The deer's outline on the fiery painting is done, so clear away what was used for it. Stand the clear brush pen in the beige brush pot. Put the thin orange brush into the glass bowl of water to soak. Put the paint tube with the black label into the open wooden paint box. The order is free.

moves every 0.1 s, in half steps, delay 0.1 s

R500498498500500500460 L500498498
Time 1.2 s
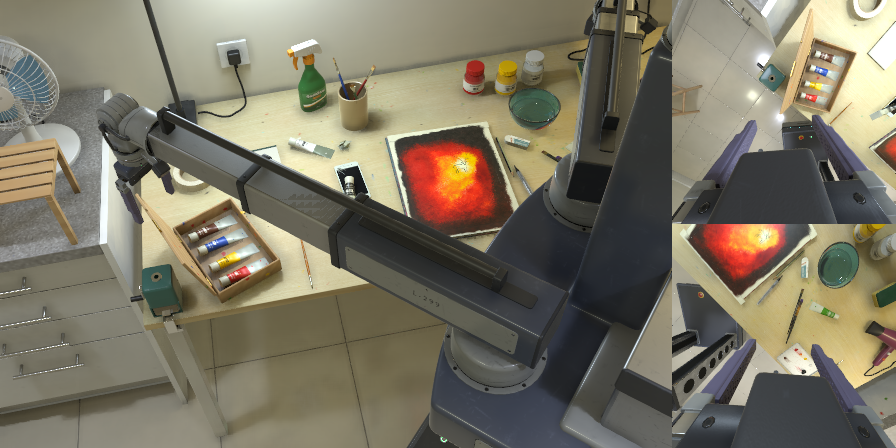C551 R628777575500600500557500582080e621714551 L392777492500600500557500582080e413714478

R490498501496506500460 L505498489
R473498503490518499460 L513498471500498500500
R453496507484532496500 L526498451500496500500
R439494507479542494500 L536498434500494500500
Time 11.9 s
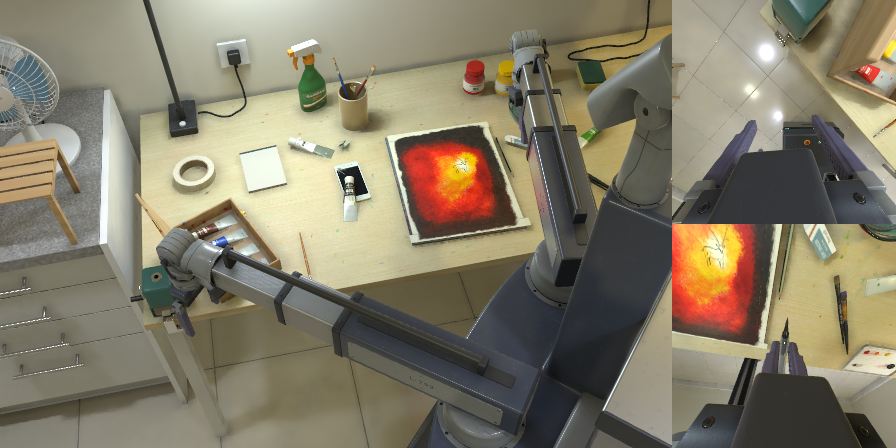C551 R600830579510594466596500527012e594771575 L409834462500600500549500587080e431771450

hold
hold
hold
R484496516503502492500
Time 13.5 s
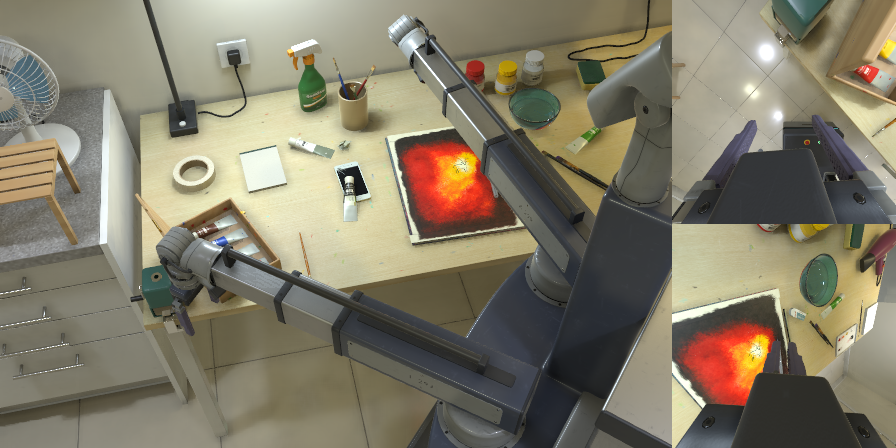C551 R557822615558581496580442483010e534771594 L408834462500600500549500587080e431771450

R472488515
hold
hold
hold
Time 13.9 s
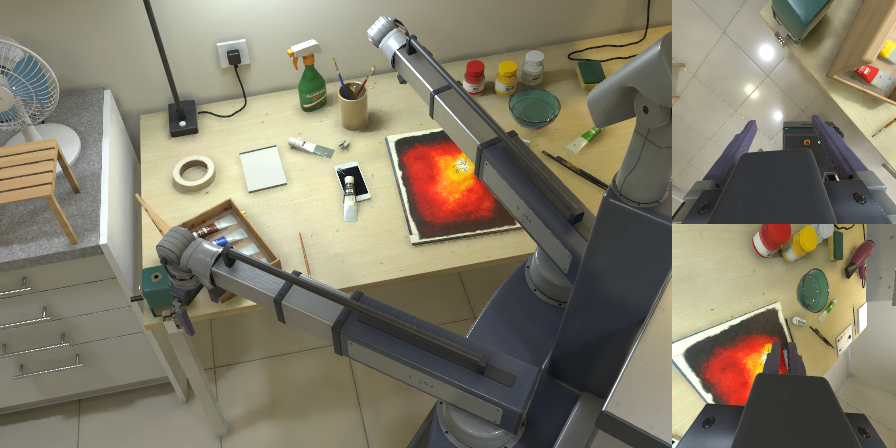C551 R551820619562578502576440475010e524771595 L409834462500600500549500587080e431771450

R512506487491498507524
R525516475482496514500
R543524459473496523500
R552528450468494531500
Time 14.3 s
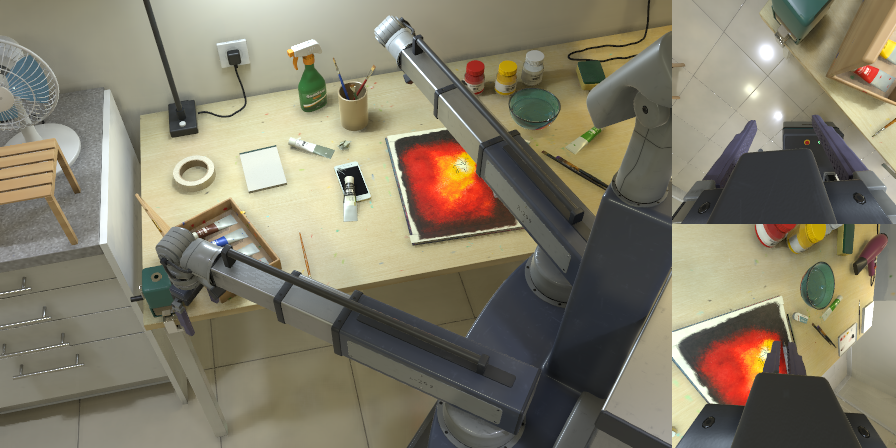C551 R554822616558582497580443481010e527771595 L408834462500600500549500587080e431771450

R559530440463492538500
R562526437465492542500
R564520437469492547500
R562514437473492547500
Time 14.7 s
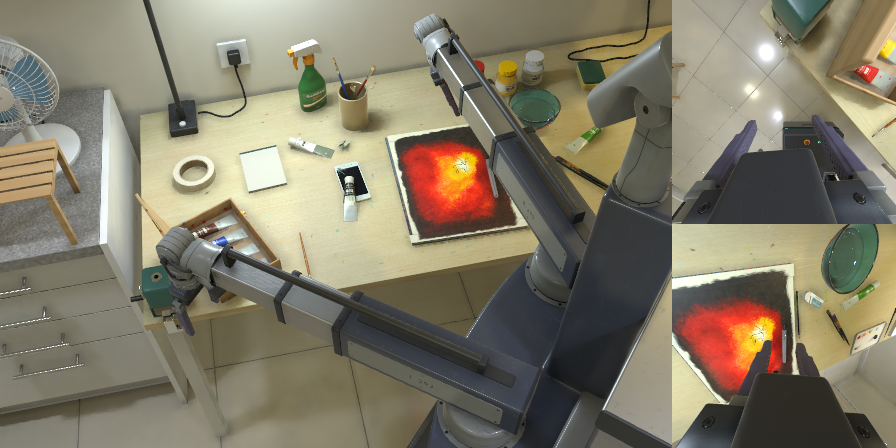C551 R566828604536591479593463497034e548771594 L408834462500600500549500587080e431771450

R559508442477492546500
R550502449483494540500
R539498460488496533500
R527496471493498523500
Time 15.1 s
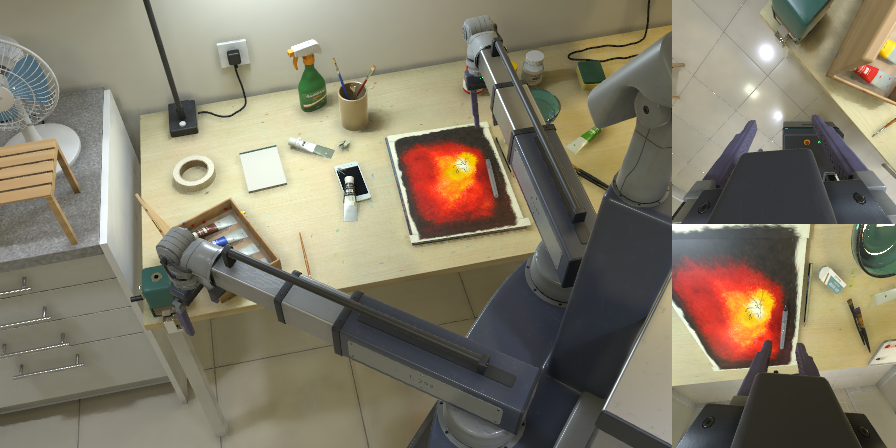C551 R577830594509594467600492505034e572771590 L409834462500600500549500587080e431771450

R514496483496500514500
hold
R500498498500500500500
hold
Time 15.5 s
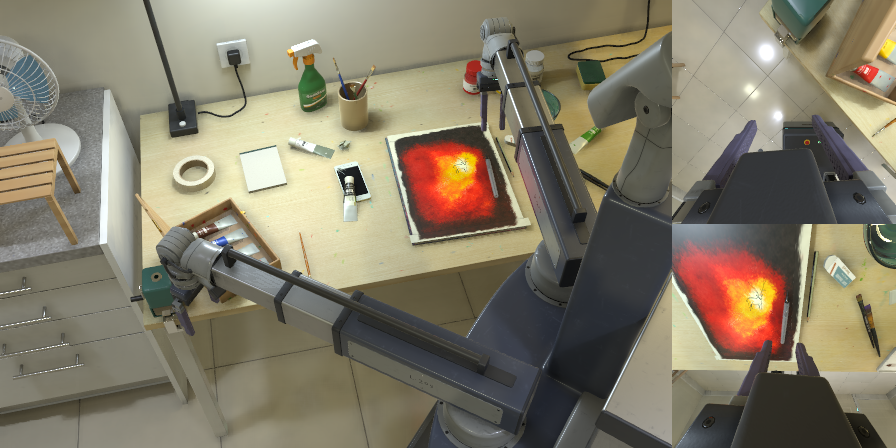C551 R579830591501594465600501505034e581771588 L409834462500600500549500587080e431771450

hold
R500502500 L500502498
R500512500e500514502 L500512498e500514500
R500528500e500530500 L500528498e500530500
R500544498e500542498 L500544500e500542500
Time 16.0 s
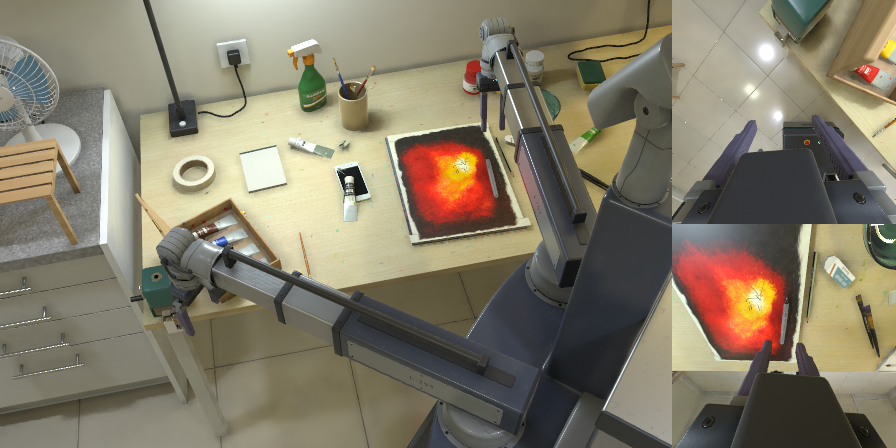C551 R579831591502594465600500506034e580772588 L409835462500600500549500587080e431772450

R500558498e501548492 L500558500e500548500
R500560498e501550492 L500562500e500550500
R500558500e500550496 L500560498e500550500
R500556500e500548500 L500560498e500548500
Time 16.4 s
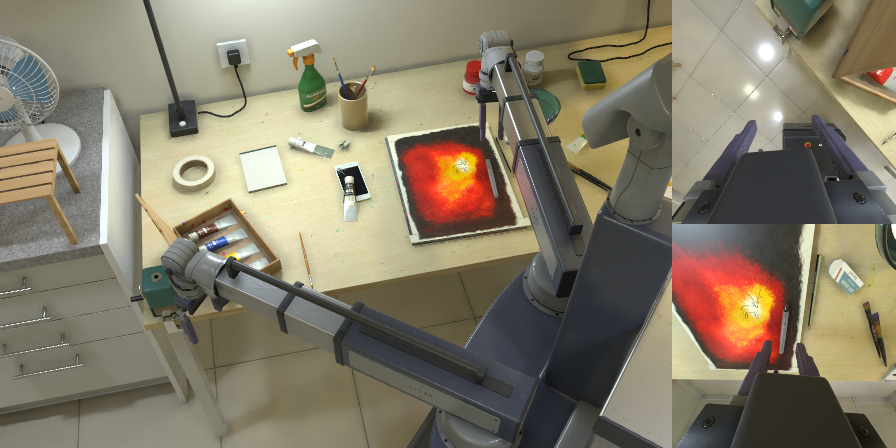C551 R579840591502594466600500506034e581781587 L409844462500600500549500587080e431781450

R500558500e500548498 L498562498e500548500
R500558498e500550498 L498560500e500550500
R500556498e500548498 L500560500e500548500
R500550498e500548504 L500554500e500548500
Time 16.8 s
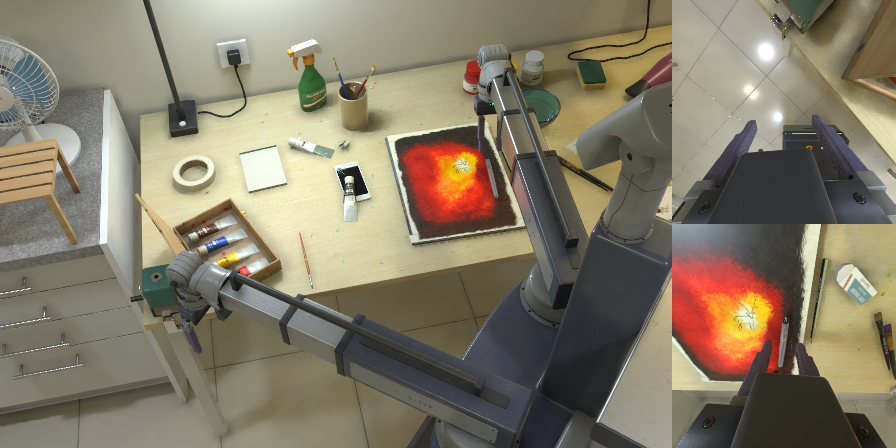C551 R579850591502594466600500506034e581791587 L408854462500600500549500587080e431791450

R500538500e499544508 L500542498e500544500
R500520500
hold
hold
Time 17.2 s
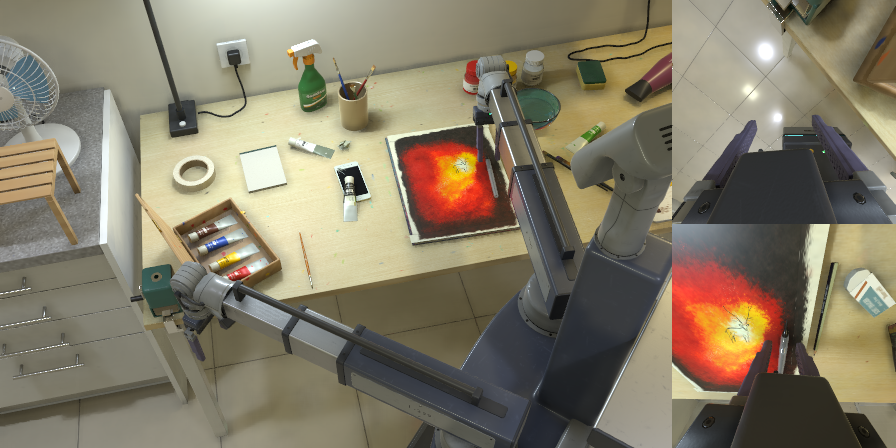C551 R579858591502594465600500506034e580799588 L408862462500600500549500587080e431799450

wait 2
L500500500
hold
R500502500 L500502500
R500502500 L500504500
R500506498 L500506498
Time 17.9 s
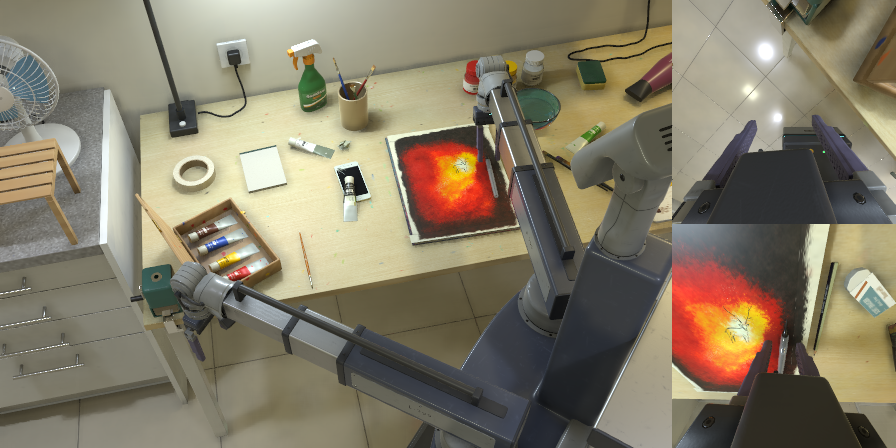C551 R579858591502594465600500506034e580799588 L408862462500600500549500587080e431799450

R500506498 L500506498
R500508498 L500508498
R500508500 L500508500
R500506500 L500508500
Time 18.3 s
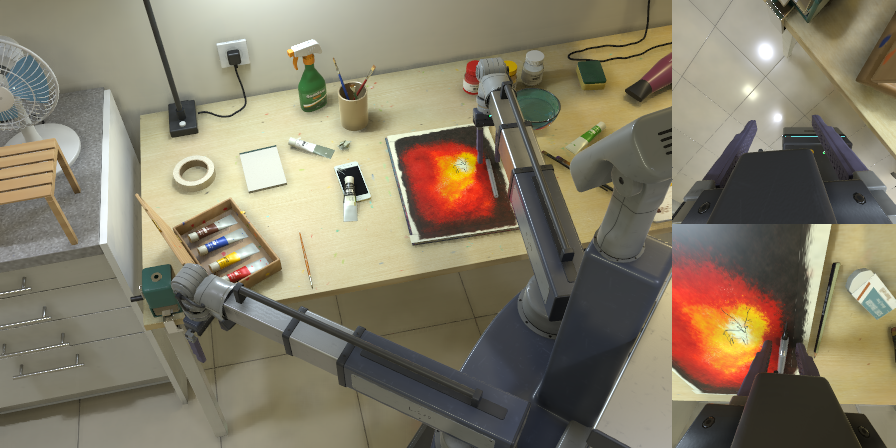C551 R579860591502594465600500506034e581801588 L409863462500600500549500587080e431801450

R500506500 L500506500
R500504498 L500504498
L500502498
hold
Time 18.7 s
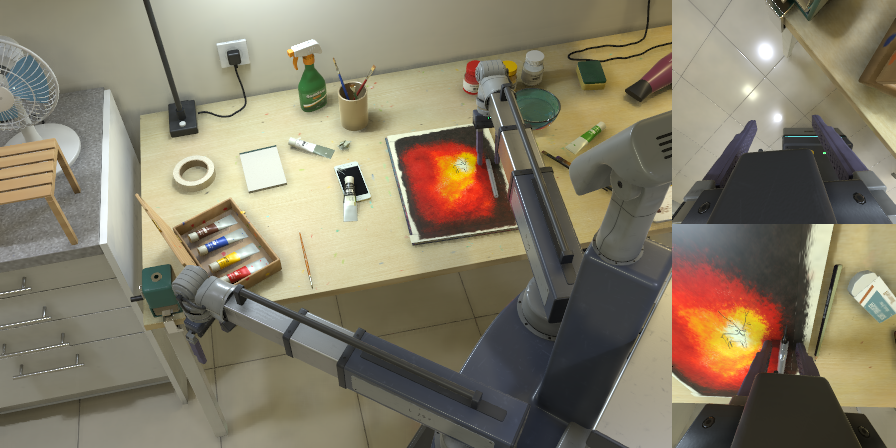C551 R579861591502594465600500506034e581802588 L409865462500600500549500587080e431802450

hold
R500498500500500500475 L500500500
hold
hold
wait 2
